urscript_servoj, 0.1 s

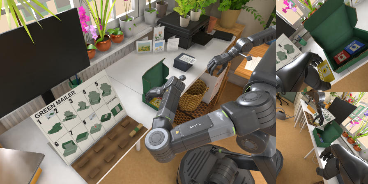R joints 39 98 -64 140 76 -21 -5, 295 -244 877, 11 13 -99, 64 75 17, 31, tips 15 24 124, 21 70 126, 4 70 125, -13 71 122, -28 72 109. L joints 59 48 -71 123 32 -81 70, 447 157 843, 0 0 -100, -100 3 0, 71, tips 15 -2 125, 21 -88 125, 4 -89 125, -12 -87 122, -28 -85 109. Torso joints 269. Base. Camera 52 760 1609, 48 -54 -69, -76 -65 -2
servoj([0.6819, 1.7052, -1.1151, 2.4490, 1.3201, -0.3637, -0.0878]) # right
rq_move(172) # right
set_thumb([0.015, 0.024, 0.124]) # right
set_index([0.021, 0.070, 0.126]) # right
set_middle([0.004, 0.070, 0.125]) # right
set_ring([-0.013, 0.071, 0.122]) # right
set_little([-0.028, 0.072, 0.109]) # right
servoj([1.0246, 0.8394, -1.2472, 2.1450, 0.5630, -1.4164, 1.2148]) # left
rq_move(65) # left
set_thumb([0.015, -0.002, 0.125]) # left
set_index([0.021, -0.088, 0.125]) # left
set_middle([0.004, -0.089, 0.125]) # left
set_ring([-0.012, -0.087, 0.122]) # left
set_little([-0.028, -0.085, 0.109]) # left
set_torso([0.269])
set_base([0.000, 0.000, 0.0000])

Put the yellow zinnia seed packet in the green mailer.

servoj([0.6807, 1.7038, -1.1168, 2.4477, 1.3187, -0.3625, -0.0878]) # right
set_thumb([0.015, 0.025, 0.124]) # right
set_little([-0.028, 0.073, 0.109]) # right
servoj([1.0353, 0.6894, -1.2689, 2.0997, 0.5175, -1.5079, 1.2595]) # left
rq_move(105) # left
set_thumb([0.016, -0.016, 0.125]) # left
set_index([0.021, -0.080, 0.125]) # left
set_middle([0.004, -0.085, 0.125]) # left
set_ring([-0.012, -0.086, 0.122]) # left
